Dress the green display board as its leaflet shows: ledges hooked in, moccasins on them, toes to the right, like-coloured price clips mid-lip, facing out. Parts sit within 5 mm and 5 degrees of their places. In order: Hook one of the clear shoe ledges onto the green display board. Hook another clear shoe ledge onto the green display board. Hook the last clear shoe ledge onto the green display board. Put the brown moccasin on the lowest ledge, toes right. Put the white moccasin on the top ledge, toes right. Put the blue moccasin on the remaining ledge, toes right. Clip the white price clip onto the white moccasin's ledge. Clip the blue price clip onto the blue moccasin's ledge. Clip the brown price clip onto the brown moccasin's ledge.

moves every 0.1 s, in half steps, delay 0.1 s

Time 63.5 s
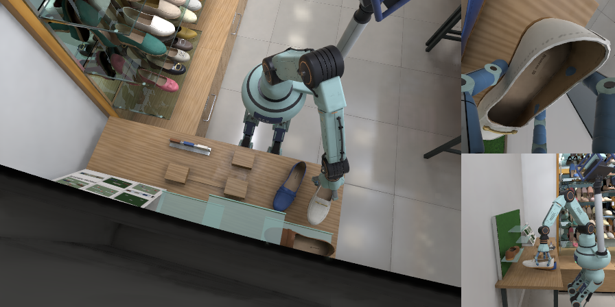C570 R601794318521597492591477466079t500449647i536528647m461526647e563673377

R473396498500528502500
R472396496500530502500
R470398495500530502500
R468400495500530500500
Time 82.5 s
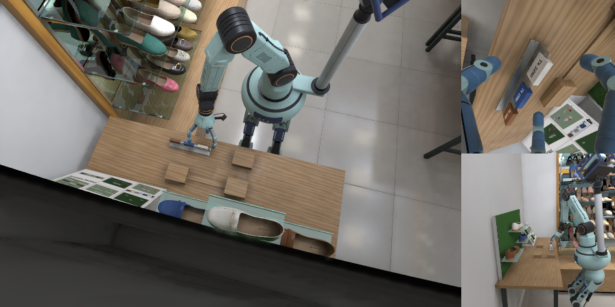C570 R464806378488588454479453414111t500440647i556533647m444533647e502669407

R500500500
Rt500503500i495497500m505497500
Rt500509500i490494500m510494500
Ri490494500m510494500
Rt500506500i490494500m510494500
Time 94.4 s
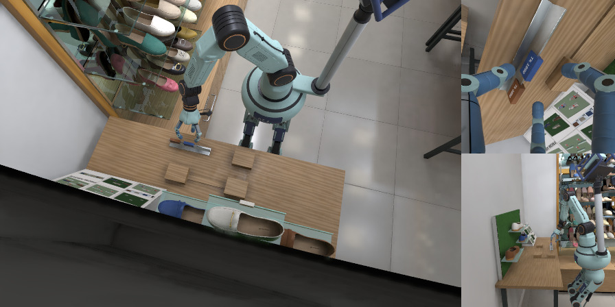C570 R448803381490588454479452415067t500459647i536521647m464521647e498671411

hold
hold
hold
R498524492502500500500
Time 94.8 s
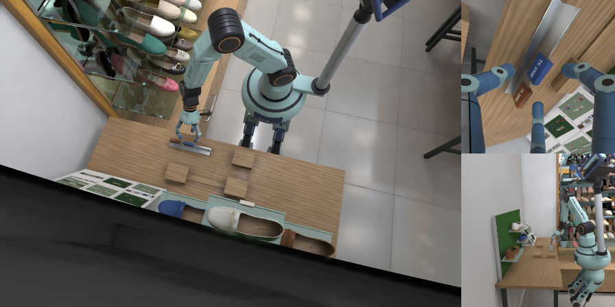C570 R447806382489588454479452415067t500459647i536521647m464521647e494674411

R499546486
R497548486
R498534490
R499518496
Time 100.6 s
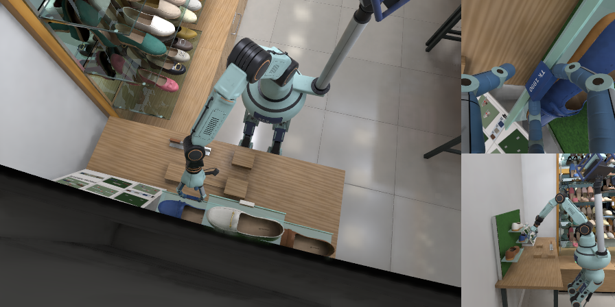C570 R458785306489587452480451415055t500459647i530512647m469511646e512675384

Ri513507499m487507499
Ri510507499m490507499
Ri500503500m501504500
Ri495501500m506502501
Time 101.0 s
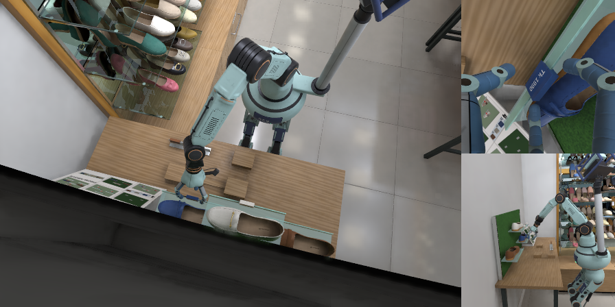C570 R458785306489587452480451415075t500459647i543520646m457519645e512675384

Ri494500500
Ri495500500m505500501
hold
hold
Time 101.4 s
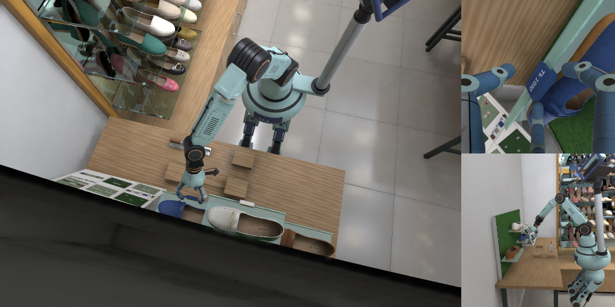C570 R458785306489587452480451415067t500459647i536521646m464521646e512675384

hold
R502482508
R500468518
R490472544
R477492569
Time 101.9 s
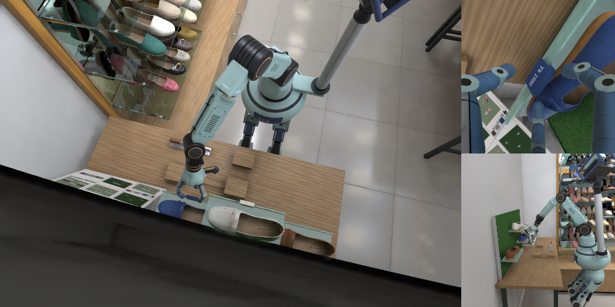C570 R458781308489587452480451415067t500459647i536521647m464521647e513673387

R468508590500500502500
R463518603503502503500
R462522608508502506500
R462526608511504510500
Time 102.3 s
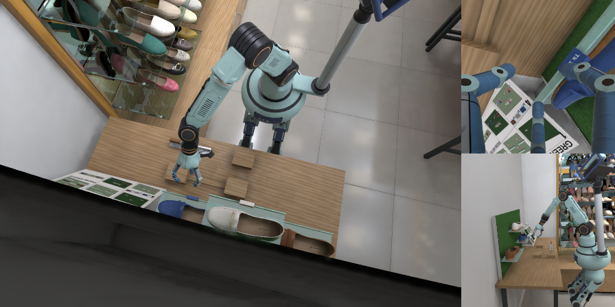C570 R452782326487587452480451415067t500459647i536521647m464521647e512670394

R462530608516506517500
R464532607524508521500
R465536605523506517500
R463540603515506511500
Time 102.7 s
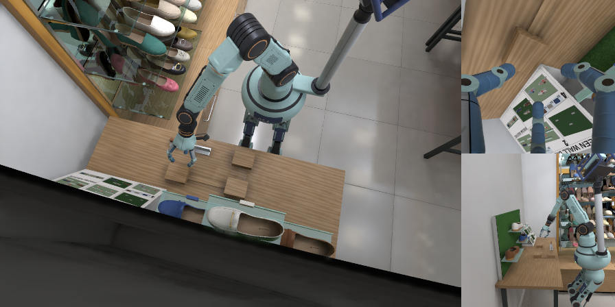C570 R443788350476590463482458411066t500459647i536520647m464521647e511668400

R462544601501502498500
R464544599488496484500
R461546596480494478500
R464546589480494478500
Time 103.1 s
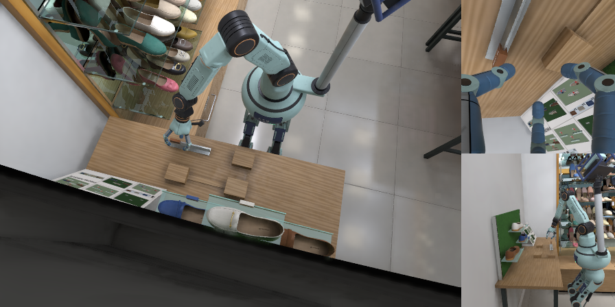C570 R436797372477590464481460410066t500459647i536520647m464521647e501671406

R474542564487496487500
R483536541494498493500
R492522516
R497508505
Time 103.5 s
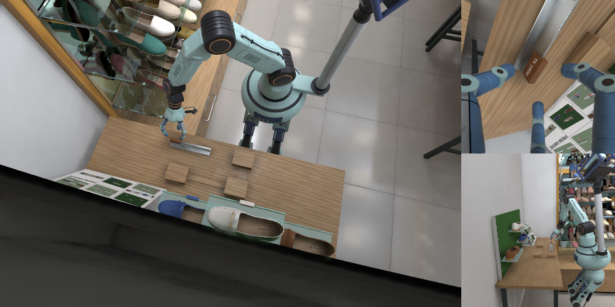C570 R430806386489588454479452415066t500459647i536520647m464521647e487679414

hold
hold
R501524494
R499546488
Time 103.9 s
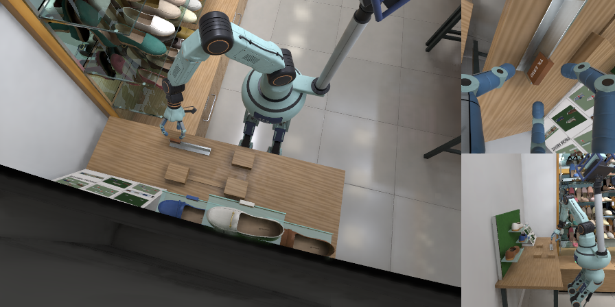C570 R430807386489588454479453414066t500459647i536520647m464521647e486680414

R497546486500502500500
R498532490500502502500
R501518496
hold
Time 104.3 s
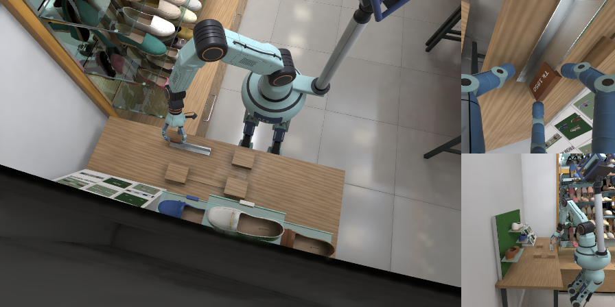C570 R430816384488588454479453414066t500459647i536520647m464521647e481685412

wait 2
Ri492496500m508495500
hold
Ri493496500m507496500
Ri494496500m508495499
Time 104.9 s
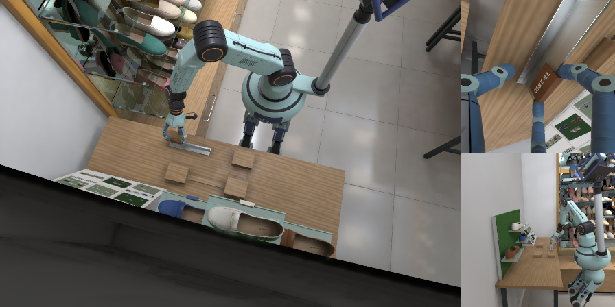C570 R430816384488588454479453415061t500459647i532519647m468519647e481685411

Ri491494499m511493498
Ri487493498m514492497
Ri485491496m516490495
Ri482491494m518490494
Ri482492494m519490494
Ri481493494m519491494
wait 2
R501484504
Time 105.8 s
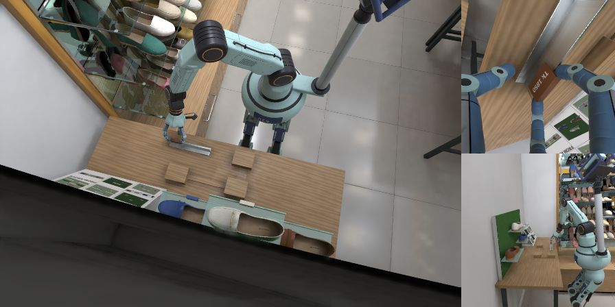C570 R429816383488588454479452415057t500459647i530516648m470516648e481685411

R504462501
R517446486
R531442468
R548440450
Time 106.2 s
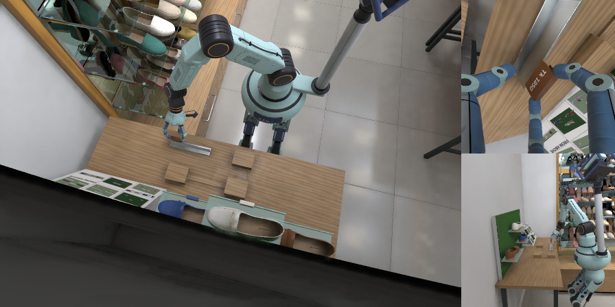C570 R432807382488588454479453415054t500459647i530513647m470511647e485680411

R557440439
R563440436
R563440436
R563440436500500500500
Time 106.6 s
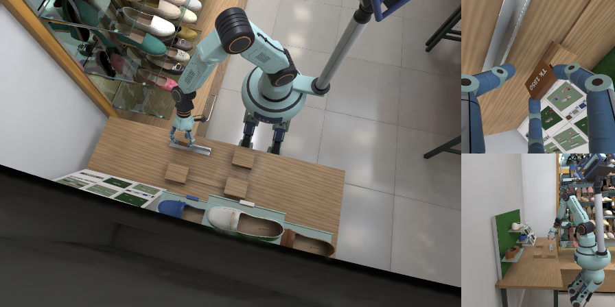C570 R444794369487588455479453414052t500459647i529512647m472510647e501670407

R565442435
R565444435502500501500
R567446435502500501500
R571452436502500501500
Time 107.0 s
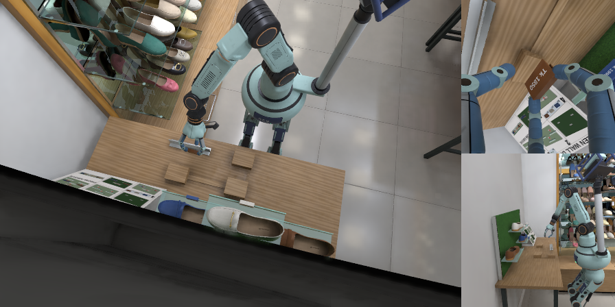C570 R458782355486589456479454414052t500459647i529512647m472510647e518662406

R575458435503500503500
R577462434503500503500
R577468436504500501500
R578474440504502501500
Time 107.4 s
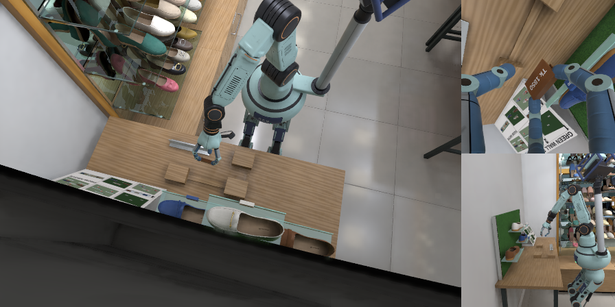C570 R474773341483589459480456413052t500459647i529512647m472510647e531658408

R578480440
R582484439501500498500
R585488441
R587494440501498494500
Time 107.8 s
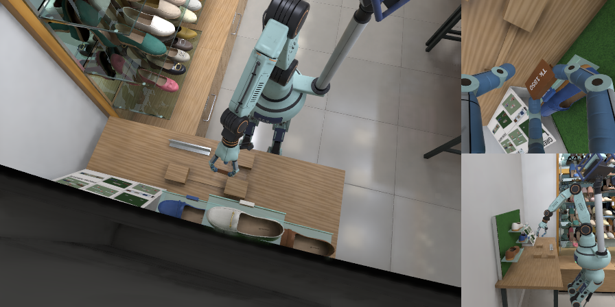C570 R491769328482590461480458412052t500459647i529512647m472510647e538657409

R590496439500498492500
R591502443498498490500
R591504443496498491500
R592510445496498491500
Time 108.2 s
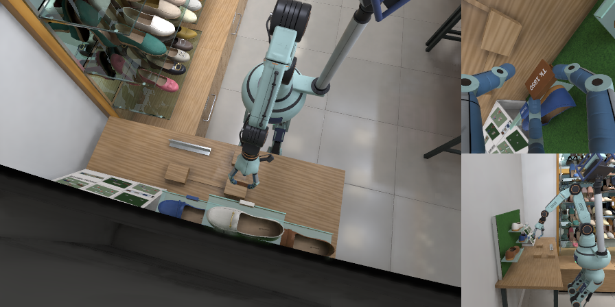C570 R511769315487591460479458412052t500459647i529512647m472510647e540658406

R592512445494498491500
R592514445490498494500
R590514448489500496500
R591514450492500500500
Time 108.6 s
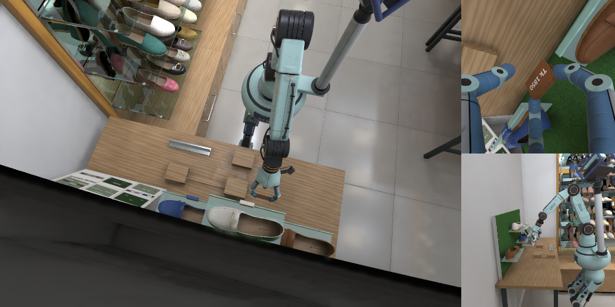C570 R531771303491589456478455414052t500459647i529512647m472510647e542660399

R590514448492500502500
R590516448493500504500
R590516448495500503500
R583514450495502503500
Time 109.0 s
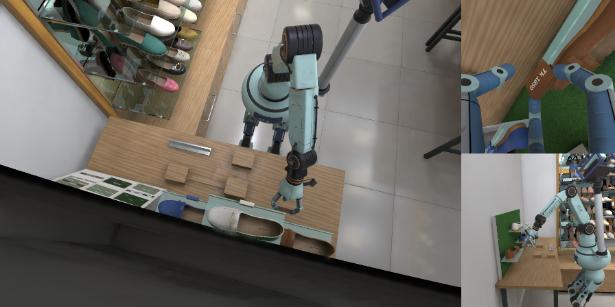C570 R550774291489587451479450416052t500459647i529512647m472510647e548664389

R573514454
R552516461498500500500
R530518470
R511512485
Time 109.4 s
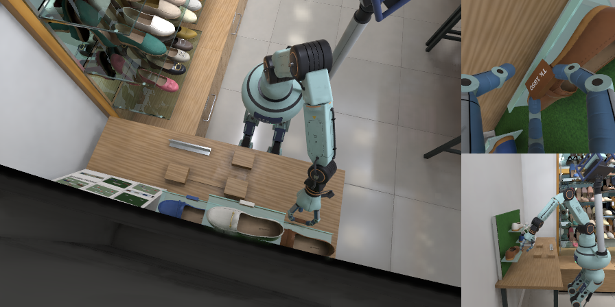C570 R564777281487586450479448417052t500459647i529512647m472510647e555670380

hold
R500498500
hold
hold
R498506499499498502500
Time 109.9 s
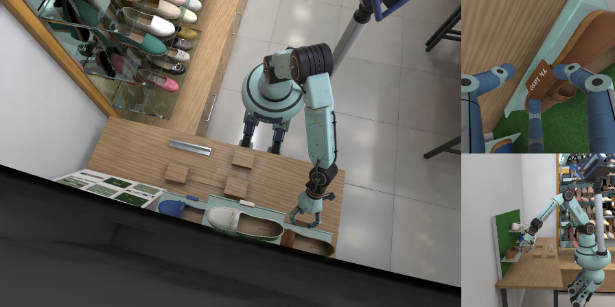C570 R565778280487585450479448417052t500459647i529512647m472510647e556671378

R496510499495496505500
R496510499495494505500
R498510499497494503500
R499508496
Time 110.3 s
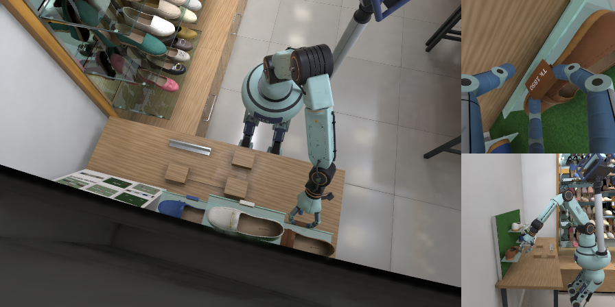C570 R564780280486584447483446418052t500459647i529512647m472510647e556672378

R499506494
R499504496
R500506498
R500508500
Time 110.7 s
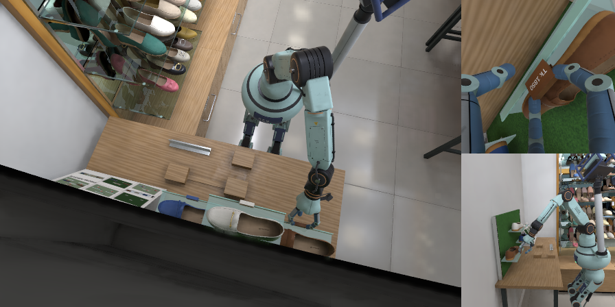C570 R564781279486583447484445418052t500459647i529512647m472510647e556672377

R500510500
R500512500
R500512500
R500510500
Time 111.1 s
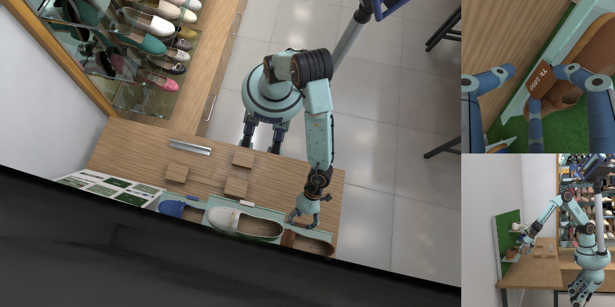C570 R564783279486583447484445418052t500459647i529512647m472510647e556673375

R500508500
hold
hold
hold
